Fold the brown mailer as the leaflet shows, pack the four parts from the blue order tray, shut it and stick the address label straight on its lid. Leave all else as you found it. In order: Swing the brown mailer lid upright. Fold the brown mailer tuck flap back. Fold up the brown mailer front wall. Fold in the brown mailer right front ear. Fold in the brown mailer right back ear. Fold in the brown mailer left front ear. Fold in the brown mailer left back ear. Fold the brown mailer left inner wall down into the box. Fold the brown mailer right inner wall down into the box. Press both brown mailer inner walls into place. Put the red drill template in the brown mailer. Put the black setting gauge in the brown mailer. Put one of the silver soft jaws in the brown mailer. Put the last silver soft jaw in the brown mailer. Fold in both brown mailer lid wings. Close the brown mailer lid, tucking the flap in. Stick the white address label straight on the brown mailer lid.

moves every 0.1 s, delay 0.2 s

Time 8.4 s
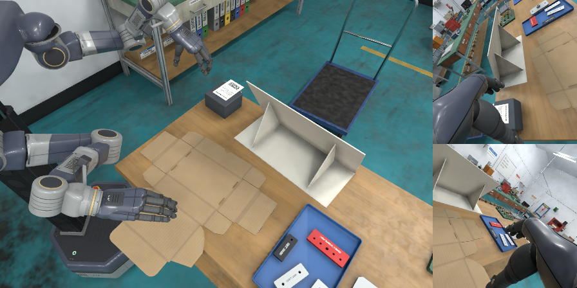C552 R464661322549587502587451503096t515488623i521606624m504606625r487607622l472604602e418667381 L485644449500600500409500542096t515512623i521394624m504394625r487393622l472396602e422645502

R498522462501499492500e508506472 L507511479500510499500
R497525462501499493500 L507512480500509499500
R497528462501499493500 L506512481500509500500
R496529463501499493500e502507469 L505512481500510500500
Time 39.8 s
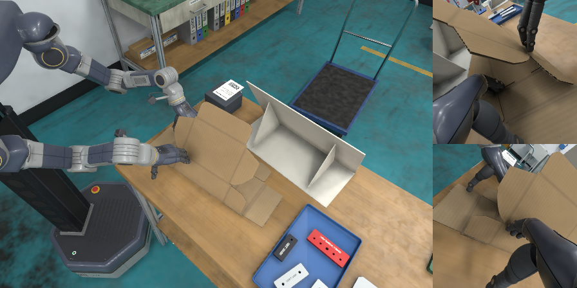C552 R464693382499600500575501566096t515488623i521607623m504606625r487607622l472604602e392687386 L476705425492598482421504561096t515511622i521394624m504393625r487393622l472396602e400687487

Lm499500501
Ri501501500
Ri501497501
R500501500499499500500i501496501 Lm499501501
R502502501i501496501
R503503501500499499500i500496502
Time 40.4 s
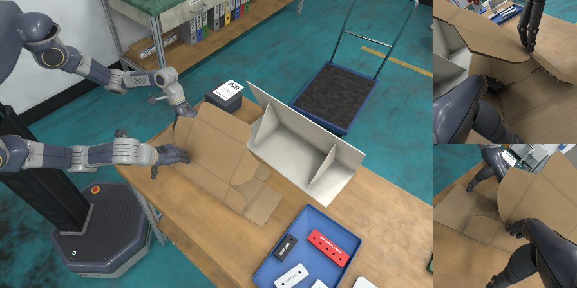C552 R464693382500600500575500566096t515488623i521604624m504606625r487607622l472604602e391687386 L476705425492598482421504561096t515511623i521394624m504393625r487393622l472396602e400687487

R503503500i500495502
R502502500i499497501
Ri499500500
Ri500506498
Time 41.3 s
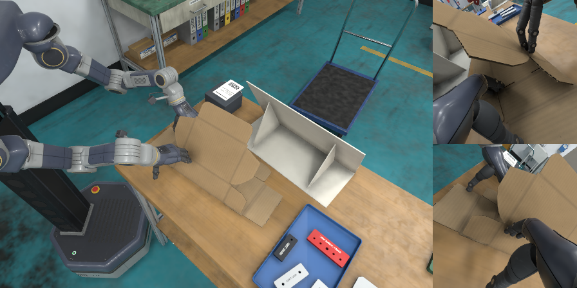C552 R465694382501600500574500567096t515488623i521603625m504606626r487607622l472604602e391687386 L476705425492598482421504561096t515511623i521394624m504393625r487393622l472396602e400687487

Ri500506498
hold
Rm500499500 Lt498496501
Ri500505498
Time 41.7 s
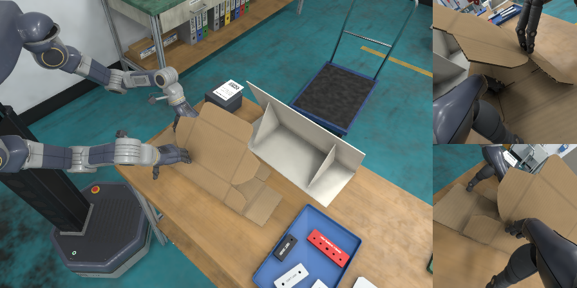C552 R465694382501600500574500567096t515488623i521605624m504608625r487607622l472604602e391687386 L476705425492598482421504561096t515511623i521394624m504393625r487393622l472396602e400687487

hold
Lm499502501
hold
Lm499503501
hold
hold
Ri501505498
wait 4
R495497493501500498500
R490493487502500497500 Lt499497500
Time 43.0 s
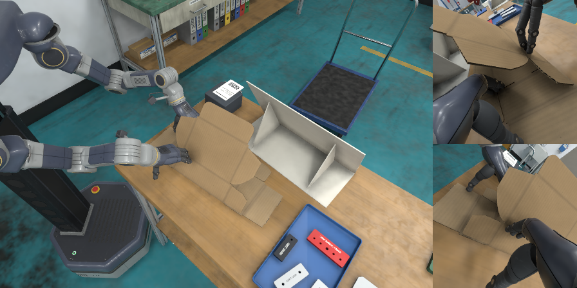C552 R465694382501600500574500567096t515488623i521606624m504607625r487607622l472604602e391687386 L476705425492598482421504561096t515511623i521394624m504393625r487393622l472396602e400687487

R489495483503500497500
R491498482503501497500 Lt499496501
R493501480503502497500i500501500 Lt498497501
R496501479503503498500i500498501
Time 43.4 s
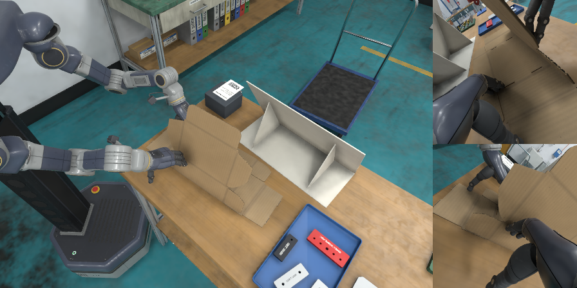C552 R461692376506600503575493566096t515488623i522608623m504607625r487607622l472604602e390690383 L476705425492598482421504561096t515511622i521394624m504393625r487393622l472396602e400687487

R497500475501506499500e501501497
R498499471500510499500
R499497467500512500500 Lm500503501
R500495462500513500500
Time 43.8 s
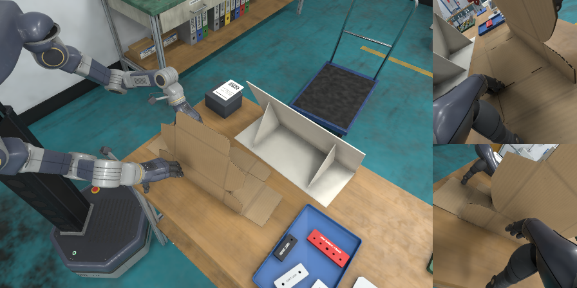C552 R459692365509599505580490559096t515488623i522607624m504607625r487607622l472604602e390691381 L476705425492598482421504561096t515511623i521394624m504394625r487393622l472396602e400687487

R503494457500513500500e519494493
R505494456500512500500 Lt498497500
R503496472500508500500
hold
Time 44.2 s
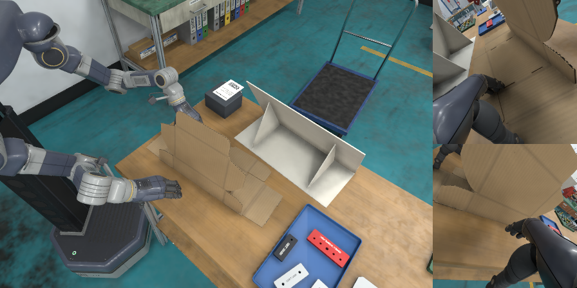C552 R460690347510599504590489542096t515488623i522606624m504607625r487607622l472604602e397688377 L476705425492598482421504561096t515511623i521394624m504394625r487393622l472396602e400687487

hold
hold
hold
Lm499504502
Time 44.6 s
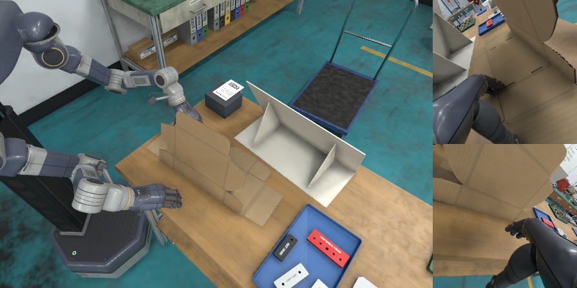C552 R460689345510599503591489540096t515488623i522606624m504607625r487607622l472604602e398688376 L476705425492598482421504561096t515511622i521394624m504393625r487393622l472396602e400687487

hold
hold
L498507499
R500500499
hold
hold
hold
Lm499504501
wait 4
Lt499497501
hold
hold
L498506499m499503501
R500496500e501494501 L498502499t499497500e500495502
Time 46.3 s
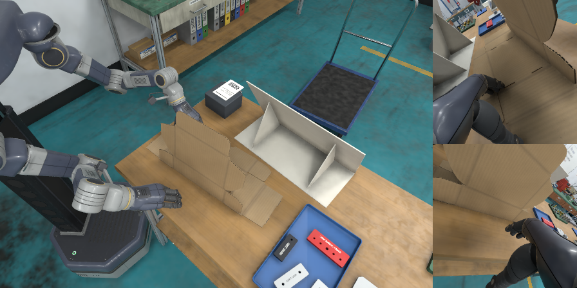C552 R460689344510599503591489540096t515488623i522606624m504607625r487607622l472604602e398688376 L476705425492598482421505561096t515511623i521394624m504394625r487393622l472396602e400687487

R500490500e501488501 L498497499e500489502
R499484500e500484500 L498489500t500500501e500483500
R498479500e500480500 L498480500t501503501m501501500e501480500
R498475499e503477500 L498474500t501503500m501498499e503477501
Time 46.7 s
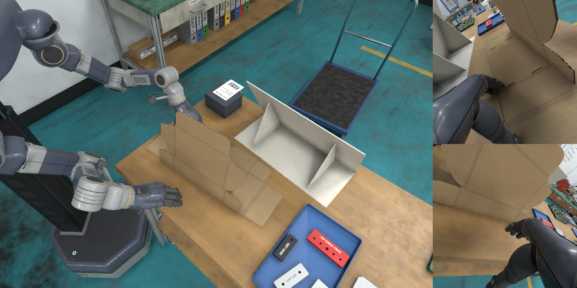C552 R461685345510599503591490540096t515488623i522606624m504607625r487607622l472604602e398684377 L476703425490598483421503561096t514509623i521394624m503396626r487393622l472396602e400683487

R498475499e504477500 L499474499t501502499m501497499e503477501
R499477500e503478500 L500476499e503478500
R500479500e501480499 L500478500e501479500
R499479500e501480499 L499479500e500479500
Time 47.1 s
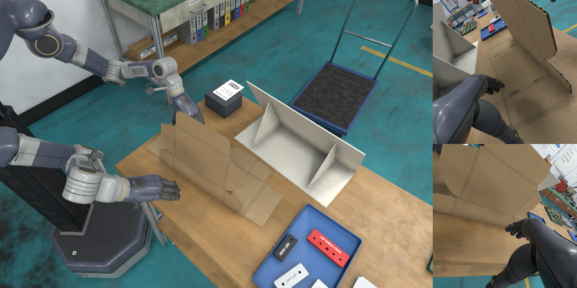C552 R460674344510599503591489540096t515488623i522606624m504607625r487607622l472604602e400674377 L476692424490598483421503561096t515512623i521394624m504394625r487393622l472396602e401673487

R498481500e499480500 L498481500e500480500
R499481500e500480500 L498481500e500480500
R499481500e500480500 L499481500e500480500
R499480500e501480500 L499480499e501480500
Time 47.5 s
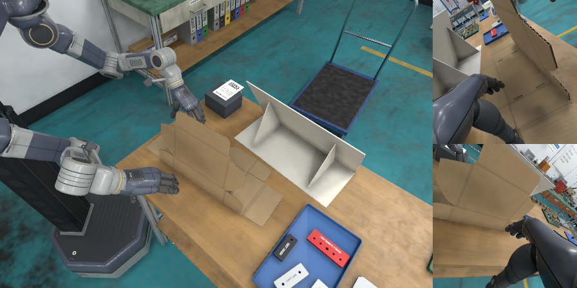C552 R460665345510599503591490540096t515488623i522606624m504607625r487607622l472604602e399665377 L476683425490598483421503561096t515512623i521394624m504394625r487393622l472396602e401664487

R499481499e500481499 L499481499e501481500
R499481499e501481499 L499480500e501480500
R499480500e501480500 L499480500e501480500
R499480500e501480500 L499480500e501480500
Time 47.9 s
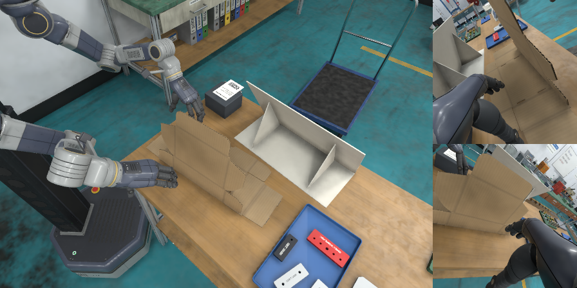C552 R460657344510599503591490540096t515488623i522606624m504607625r487607622l472604602e400656377 L476674425490598483421503561096t515512623i521394624m504394625r487393622l472396602e401656487

R499481500e500481500 L499481500e500481499
R498481500e500481500 L499480500e500481499
R498481500e500481500 L499481499e500480500
R499481499e500480499 L499481499e500480500
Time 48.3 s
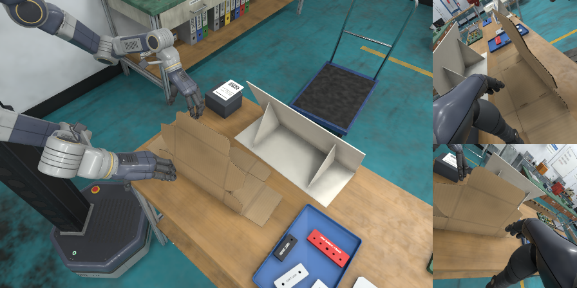C552 R460648345510599503591489540096t515488623i522606624m504607625r487607622l472604602e400648377 L476666425490598483421503561096t515512623i521394624m504394625r487393622l472396602e401647487

R499482499e499480499 L499481500e500480500
R499485500e497482500 L499484500e498481499
R499489500e497487500 L498490499e498486499
L498495499
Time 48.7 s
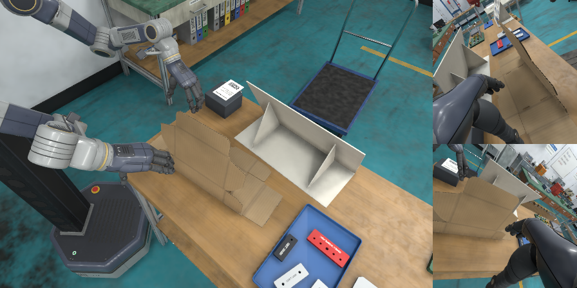C552 R460641345510599503591490540096t515488623i522606624m504607625r487607622l472604602e399639377 L476658425490598483421503561096t515512623i521394624m504394625r487393622l472396602e400638487

L499498500
hold
hold
hold
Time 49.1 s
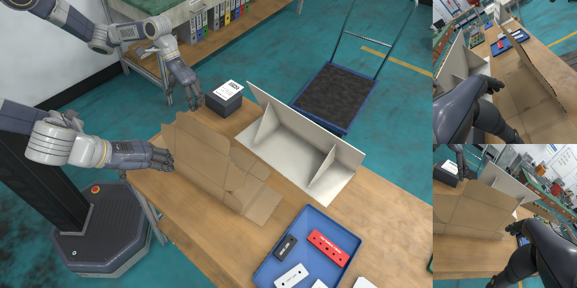C552 R460640345510599503591489540096t515488623i522606624m504607625r487607622l472604602e398638377 L476657425490598483421503561096t515512623i521394624m504394625r487393622l472396602e400637487

R495501494 L499487497500507498500t500499501i500501500m500502500r500502500l500501501
R493504490501501499500 L500476493500513497500t500497501i500503501m500503500r500503500l500502501
R493505488501502498500 L500474492501516497500t500493502m500502500r500503500
R492506488 L500476492501516497500t500497501i500503501m500503500r500503500l500501501
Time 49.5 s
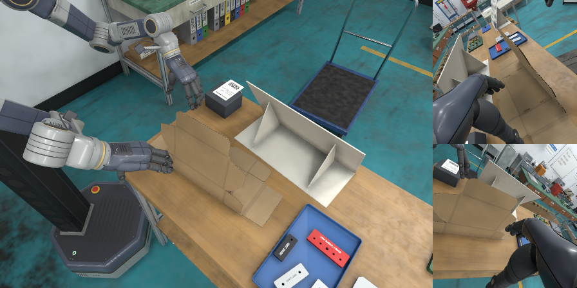C552 R459640343511599504591489539096t515488623i522606624m504607625r487607622l472604602e398639376 L476652423491598484428505569096t515511623i521396625m504395625r488395622l472397603e404634488

R492506488500501499500 L501476492500516496500t500495501i500504501m500501500l500501501
R492506488500502499500 L501478491500516497500t500499500i500503500m500503500r500503500l500501500
R492506489501502499500 L501479492500516497500t500497500i500502500m500501500l500502501
R492506488501502499500 L500481492500516497500t500490502i500505501m500504500r500503500l500503501
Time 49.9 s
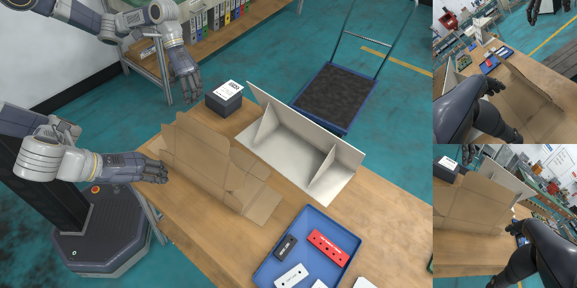C552 R456643337513599504592487537096t515488623i522606624m504607625r487607622l472604602e395641374 L477642420492599487447507585091t516505625i521400626m504398625r488398622l472399604e412627488

R493505489 L500484492500515496500t499499500i500501500m500501500l500502501
R493504489500502499500 L500486491500515496500t500494501i500504501m500503501r500503500l500503502
R492505488500502498500 L500490491501516497500t500504498i500500499m500503500e515483495
R492506488e498501498 L501493491501516497500t500498500i500501500r500504500l500503502
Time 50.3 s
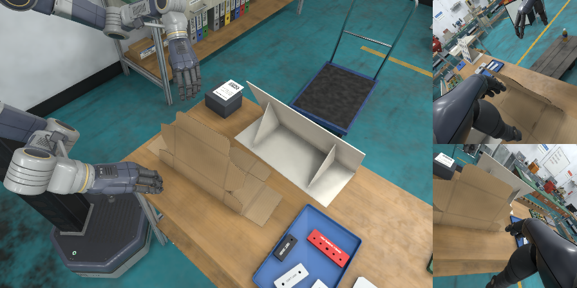C552 R453646333514599504593485534096t515488623i522606624m504607625r487607622l472604602e393643372 L477635416495599489470509595084t515500626i521403626m504400625r488401622l472401605e419621487

R492506488501502499500 L500496491499515495500t500485501i500507501m500505500
R492506488501502499500 L499498490497514494500t500498500i500503500m500505500r500505500l501504502
R492506488500502499500 L499498490496514494500t500502499i500501499m500505500
R492505489500501499500 L499498491496514493500t500506498i500499499m500505500r500505500l500503501
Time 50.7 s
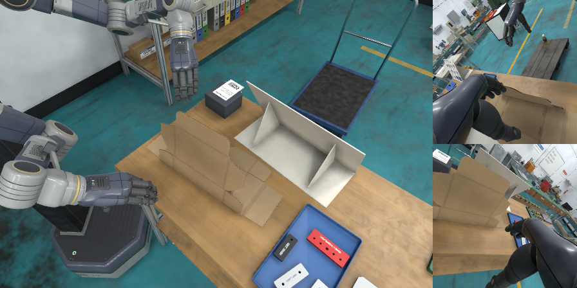C552 R450649327516599505593483532096t515488623i522606624m504607625r487607622l472604602e392643370 L478633412499599488494512599069t515492626i521409627m504406626r488406621l472406607e423617484

R492505489500501499500 L499498490496514493500t500501499i500502499r500503500
R492506488501502499500 L499499490496514493500t500498500i500504500m500505500r500504500l500503501
R492505488501502499500 L499499489496514493500t500496500i500504500r500503500
R493504488500502498500 L500499489496513493500t500494500m500501499r500505500l500505501
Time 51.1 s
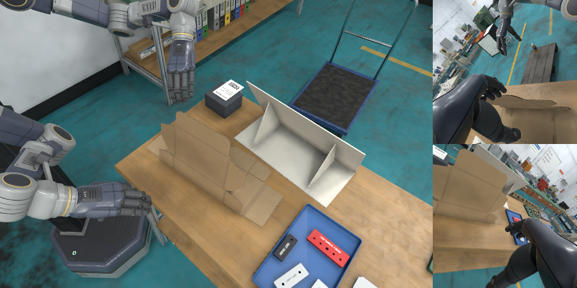C552 R447651322518598505594481529096t515488623i522606624m504607625r487607622l472604602e391645368 L478632407506598481517517597071t515497625i521410625m504411626r488411621l472409608e425616481

R493505489 L501499489496513493500t500482499i500509500m500504499
R493506489501501499500 L501499490496514492500t500496500i500504500m500505500r500505500l500505500
R493505489501502499500 L500499490496514492500t500499500i500504500
R493505489500502499500e502500498 L501500490496514493500t500495499i500504499r500504500l500504500
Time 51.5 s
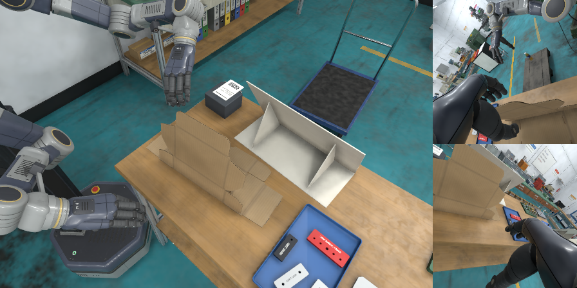C552 R445654317520598505594479527096t515488623i522606624m504607625r487607622l472604602e390645366 L479632402512596473539520590052t515484624i521417626m504416625r488416621l472415609e427615476

R492506489500502499500 L501500490496513494500t501484498i500508500m500503500l500502500
R492505490 L502501491497511494500t500499500i500501500m500501500
R492505489500501499500 L502506491498507496500i500499500m500502500
R492505489500502498500 L502512491t499509501i500498500e503498493
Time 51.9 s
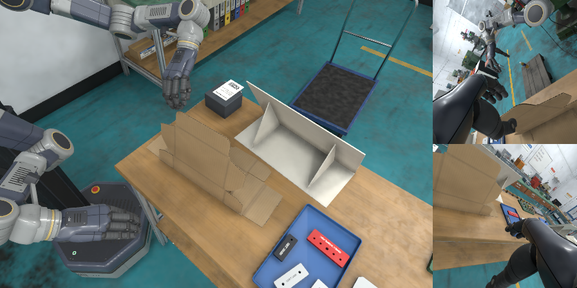C552 R442656312522597505594478524096t515488623i522606624m504607625r487607622l472604602e390646365 L481632397515592465558521579041t516477623i521423625m504419625r488420621l472418609e430613472

R492506489501502498500 L503521491
R493506489 L504527491
R493505488500502499500 L504531490
R494505490500502499500 L503529491
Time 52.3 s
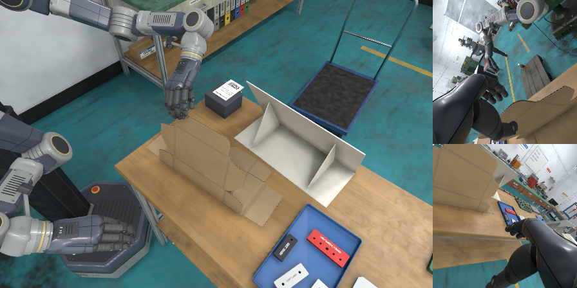C552 R439659307524597505594475522096t515488623i522606624m504607625r487607622l472604602e390646362 L482641393515592464560521578050t515485624i521420625m504420625r488420621l472418609e430614468

R496503494 L501518495
hold
hold
hold
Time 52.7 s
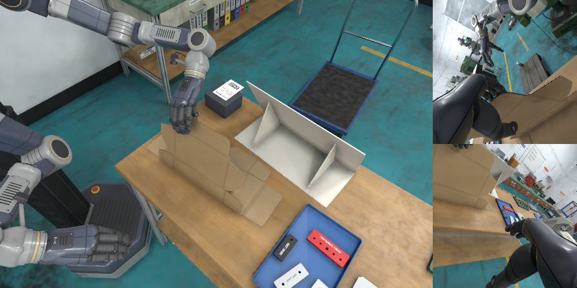C552 R437661304525597505595474520096t515488623i522606624m504607625r487607622l472604602e390646361 L484649390515592464560520578050t515485624i521421625m504421625r488420621l472418609e430616465

hold
hold
R498499501
hold
hold
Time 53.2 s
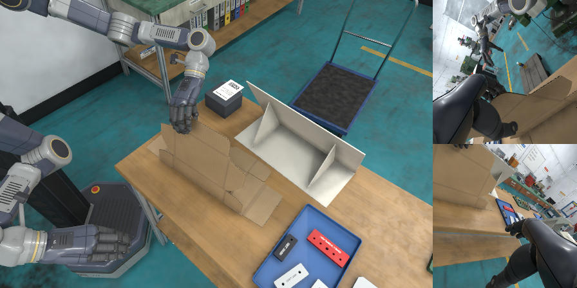C552 R437660304525597505595474520096t515488623i522606624m504607625r487607622l472604602e390646361 L484649390515592464560520578050t515485624i521421625m504421625r488420621l472418609e430616465

hold
Lt500495500i500505500m500505500r500505500l500505500
hold
Lt500495500i500505500m500505500r500505500
Lt500496500i500505500m500505500r500505500l500505500
Lt500496500i500505500m500505500r500505500
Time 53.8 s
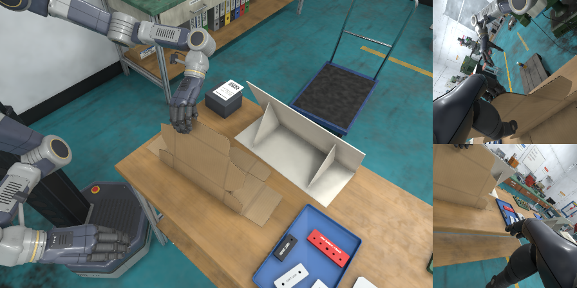C552 R437660304525597505595475520096t515488623i522606624m504607625r487607622l472604602e390646361 L484649390515592464560520578042t515482625i521425625m504425625r488424622l472423609e430616465

Lt500496500i500505500m500505500r500505500l500505500
Lt500496500i500505500m500505500r500505500l500505500
Lt500495500i500505500m500505500r500505500l500505500
Lt500495500i500505500m500505500r500505500l500505500
